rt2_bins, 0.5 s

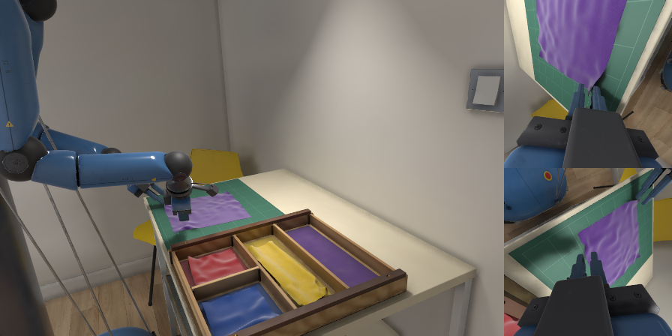R 363 -93 863, 10 55 -83, 23 80 56, 13. L 343 166 828, 64 -1 -77, -77 2 -64, 16. Base. Camera 195 -1021 1286, 37 88 -31, 91 -41 -7

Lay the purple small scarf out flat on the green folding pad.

0 128 128 128 128 128 128 219 114 131 152 128 128 128 211 128 128 128
